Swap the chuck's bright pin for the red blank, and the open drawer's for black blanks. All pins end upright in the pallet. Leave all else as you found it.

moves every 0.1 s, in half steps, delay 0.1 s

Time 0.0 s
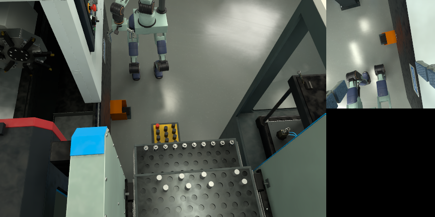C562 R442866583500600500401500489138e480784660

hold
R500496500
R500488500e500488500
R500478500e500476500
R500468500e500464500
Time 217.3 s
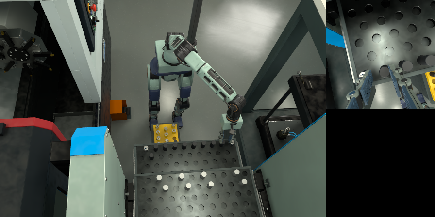C562 R599839388501597474400500493038e538759469

R558512501
R539532501
R515546501
R502540499
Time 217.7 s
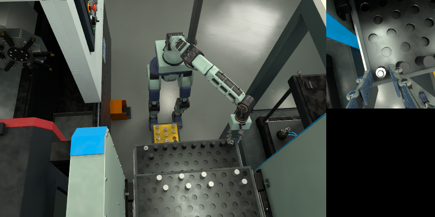C562 R609844389501597475400499493038e546763467

R500532500e492510490
R502522499
R500510500
hold
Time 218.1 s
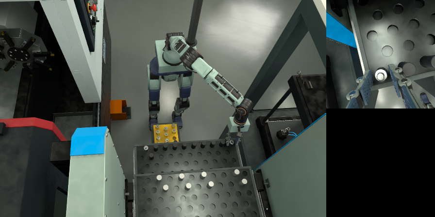C562 R609850389501597474400499493038e546765465

R500500500
hold
hold
R500500500500500500476
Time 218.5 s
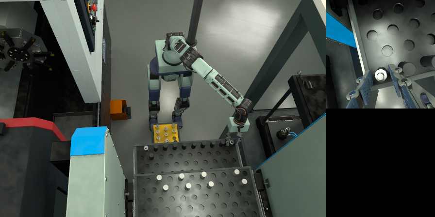C562 R609850389501597474400499493038e546765465

hold
hold
hold
hold
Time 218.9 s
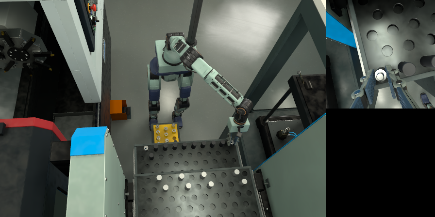C562 R609850389501597474400499493024e546765465

hold
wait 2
R500496500
R498492501
R500488500
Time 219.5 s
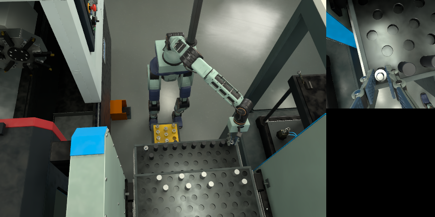C562 R609850389501597474400499493024e546765465

R500488500
R500486500
R500482500
R498476501
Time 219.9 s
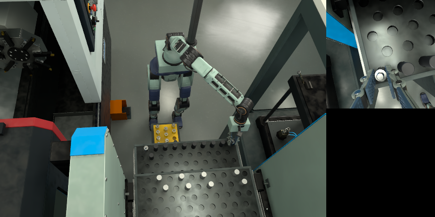C562 R609848389501597474400499493024e546764465

R500470500
R498460501
R496452506
R486456522
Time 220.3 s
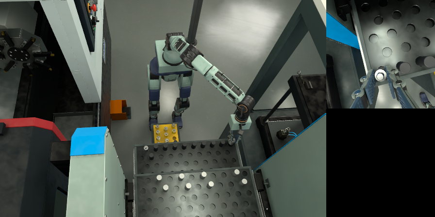C562 R609841389501597474400499493024e546762467

R476468540
R460484561
R449496577e443442556
R442506582
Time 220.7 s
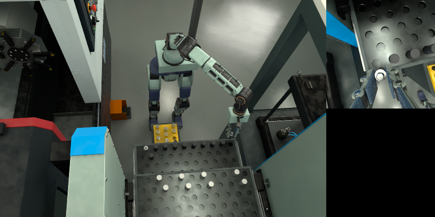C562 R604835397501596474400499493024e540753474

R439514574
R439528562
R437540550
R434550536
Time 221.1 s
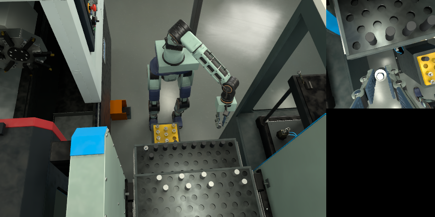C562 R591838413501596473400499493024e529742487

R431556522
R428566513e469502502
R427570509
R428570506
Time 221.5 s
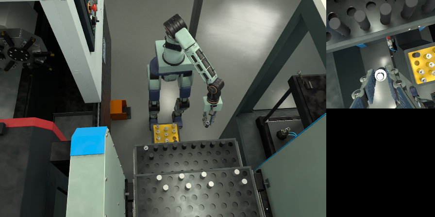C562 R576851418501597474400499493024e523740491

R429566508
R427564509
R427562509
R427564509
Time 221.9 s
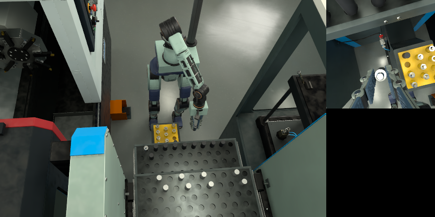C562 R560866419502597474400500493024e518742489

R427568511e472520480
R429568510
R431572509
R450574507
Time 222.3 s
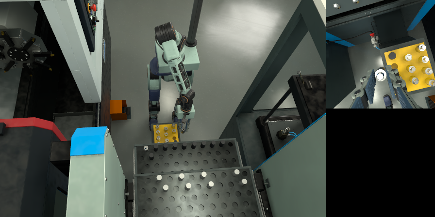C562 R544881421501597474400500493024e513746485

R465578504
R482576502
R493568498e556532453
R499552498e548528462
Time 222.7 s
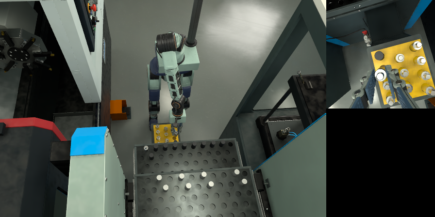C562 R535898422502597475400500493024e516753476

R502538499e526524472
R502522499
R500514500
hold
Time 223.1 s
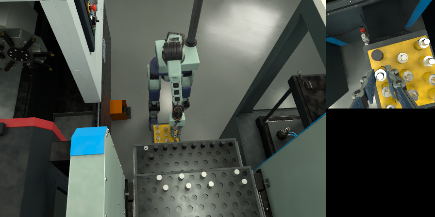C562 R535907422501597474400499493024e523759469

Re500500500
hold
hold
hold
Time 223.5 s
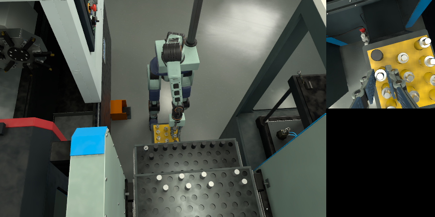C562 R535908422501597474400499493024e522759468

R500500500
R498500501
R498502501
R498504501
R497504499
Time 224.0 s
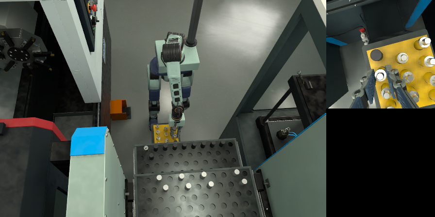C562 R535909422501597474400499493024e521760468

R497506499
R500508500
R500508500
R500508500
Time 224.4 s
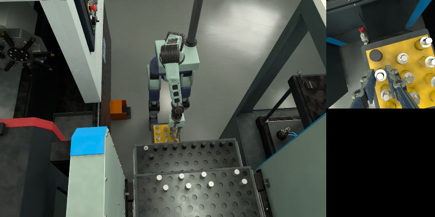C562 R535910422501597474400499493024e520761467

R500508500
R500510500
R500508500
R500506500
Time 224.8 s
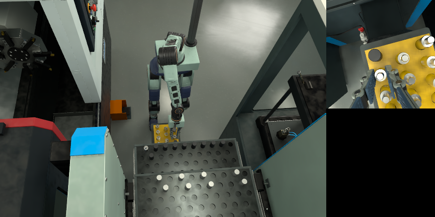C562 R535913422501597474400499493024e517763466

R500504500
R500504500
hold
R500500500
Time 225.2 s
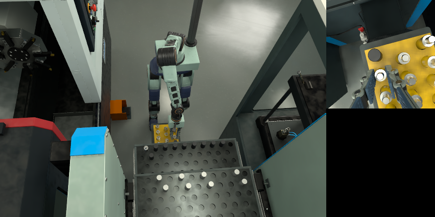C562 R535913422501597474400499493024e516764465

hold
hold
hold
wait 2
R500500500500500500514
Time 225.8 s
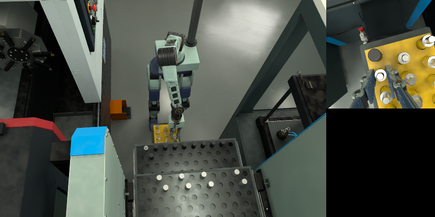C562 R535913422501597474400499493024e516764466

R500500500500500500510
hold
hold
R501496502
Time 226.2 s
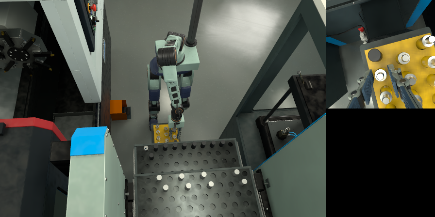C562 R535913422501597474400499493034e516764466

R499486503
R498476501500500500504
R500464500
R502460493e523466524
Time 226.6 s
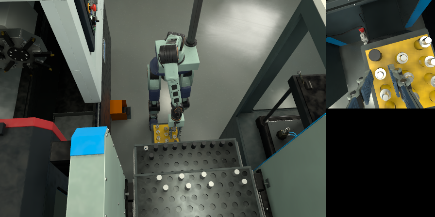C562 R535909422501597474400499493038e518761467

R502458482
R501472472
R502494457
R504518456
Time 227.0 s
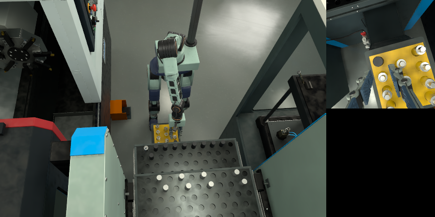C562 R535902417501597474400499493038e516757472

R502534470
R500538487
R501534496
R500526500
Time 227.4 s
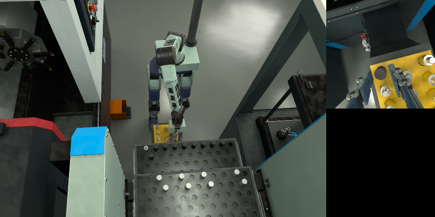C562 R536909412501597475400499493038e515764466

R500516500
hold
R500502500
hold
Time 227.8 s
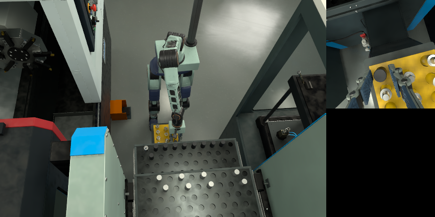C562 R536912412501597474400499493038e518766464

hold
hold
R500498500500500500476
hold
hold
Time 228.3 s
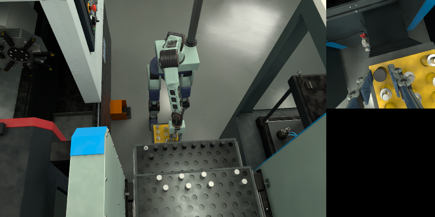C562 R536912412501597474400499493033e519766464

hold
hold
hold
hold
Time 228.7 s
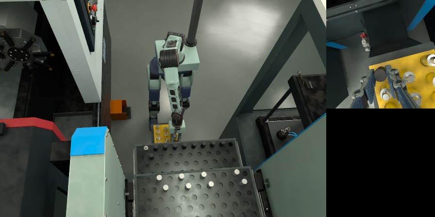C562 R536912412501597474400499493024e518766464

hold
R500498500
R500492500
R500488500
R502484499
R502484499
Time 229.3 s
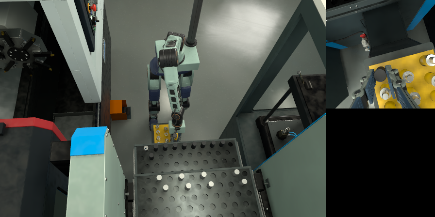C562 R536911412501597474400499493024e517765465

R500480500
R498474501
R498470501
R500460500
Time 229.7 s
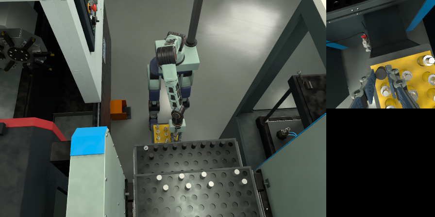C562 R536906412501597474400499493025e515763467

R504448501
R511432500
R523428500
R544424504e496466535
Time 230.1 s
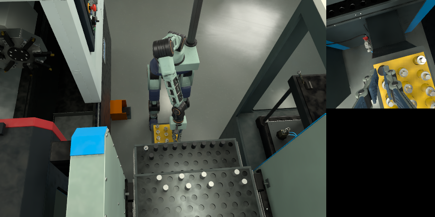C562 R537895412501597474400499493014e510756474

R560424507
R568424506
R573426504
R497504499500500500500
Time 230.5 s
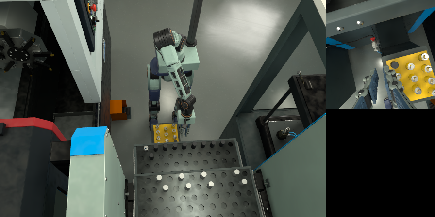C562 R548878413501597474400499493014e513749481

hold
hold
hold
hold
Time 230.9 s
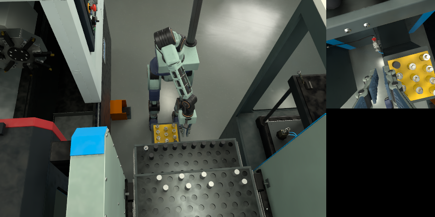C562 R548878413501597474400499493014e513749481

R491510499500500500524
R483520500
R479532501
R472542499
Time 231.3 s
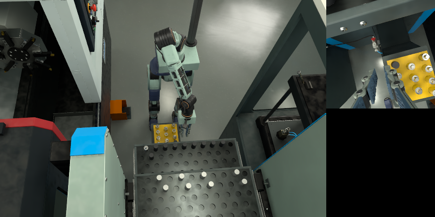C562 R546880413501597474400499493024e512749480

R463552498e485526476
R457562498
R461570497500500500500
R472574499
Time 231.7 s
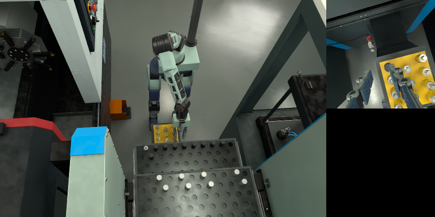C562 R539891413501597474400499493038e510755475

R485570499
R496562499
R500548500
R500536500
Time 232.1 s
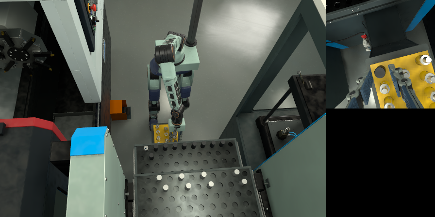C562 R535907412502597474400500493038e514763467

R500522500
R500512500
R499504498
hold
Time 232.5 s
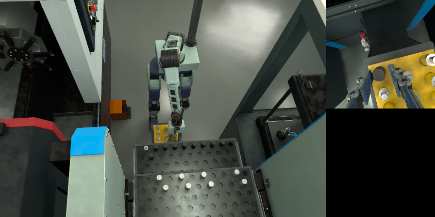C562 R535913412501597474400499493038e520766464

hold
R502498499500500500495
R504498501500500500476
hold
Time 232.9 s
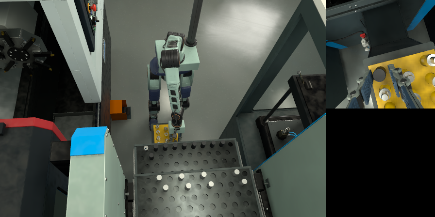C562 R535913412501597474400499493032e520766464

hold
hold
hold
hold
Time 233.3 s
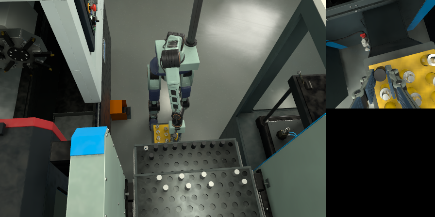C562 R536912412501597474400499493024e520766464

hold
R500498500
R500494500
R500492500
R500490500
R500490500
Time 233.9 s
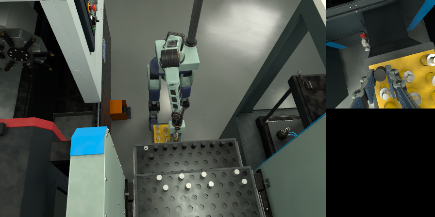C562 R536912412501597474400499493024e520765464

R500490500
R498490501
R499488498
R501488497
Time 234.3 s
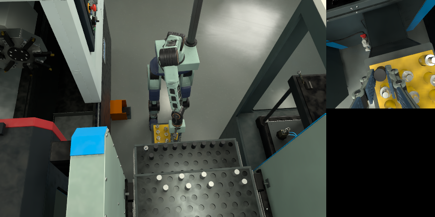C562 R536910412501597474400499493024e518764465

R500490500
R500490500
R500492500
hold
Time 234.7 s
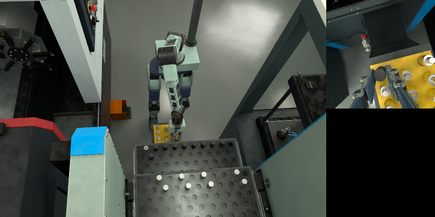C562 R536908412501597474400499493024e516763466

hold
hold
R501486502
R501472502
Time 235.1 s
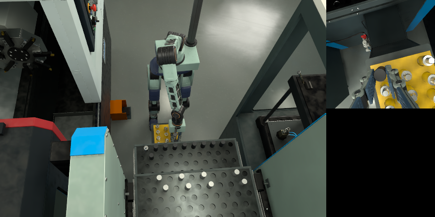C562 R536907412501597474400499493024e516763466

R501456502e469480526
R503446501
R511434502
R525426506
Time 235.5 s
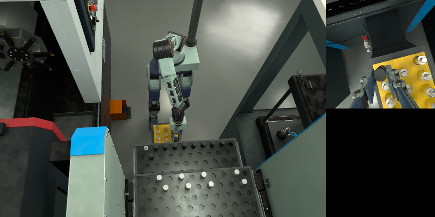C562 R536897412501597474400499493024e511758472

R544420506
R559422505
R567424504
R571426503e517476526
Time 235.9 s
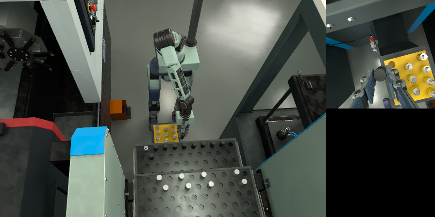C562 R546880414501597474400499493024e512750480

R571426503
R571422503
R571422503
R569426503
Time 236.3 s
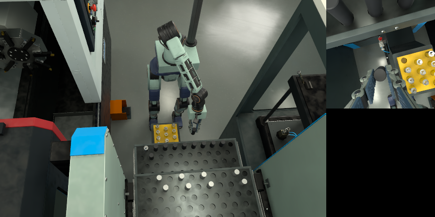C562 R562863414501597474400499493024e517744486

R567428504
R569426503
R569424503e522492507
R568426500
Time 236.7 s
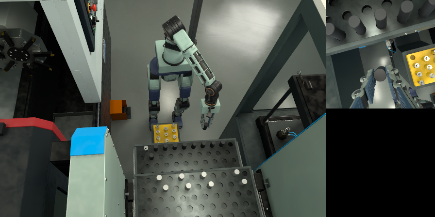C562 R577847415501597474400499493024e523740490

R564436488
R565446473
R563460457
R559472443
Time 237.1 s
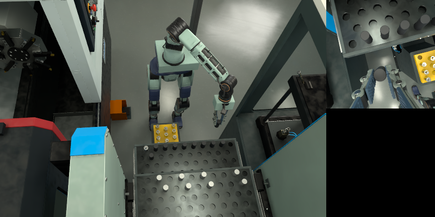C562 R591834412501597475400499493024e528741488

R558482429
R556490419
R551502423e548564438
R543516436
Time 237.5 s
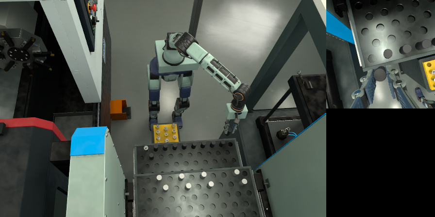C562 R603831396501597475400499493024e538752475

R528532460
R514544480
R502546495
R498540501
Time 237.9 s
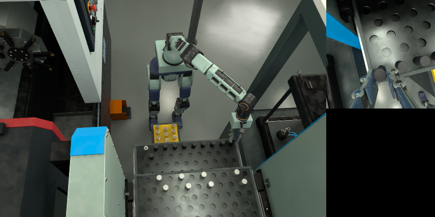C562 R609839389501597475400499493024e546762467

R498524501
R500512500
hold
hold
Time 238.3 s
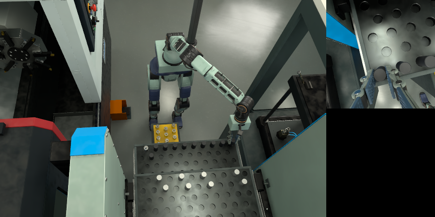C562 R609844389501597474400499493024e545763466

hold
R499500503
R499502503
R501504502
R501504502
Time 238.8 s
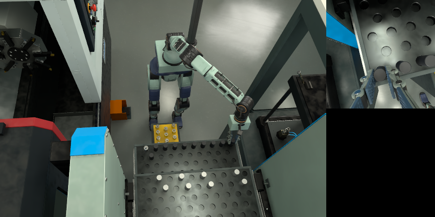C562 R609845389501597474400499493024e545763466

R501504502
R500502500
R500504500
R501508502
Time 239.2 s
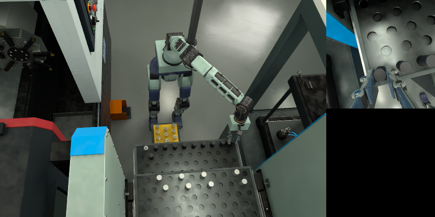C562 R609846389501597474400499493024e545763466

R501510502
R498510501
R498506501
R500504500
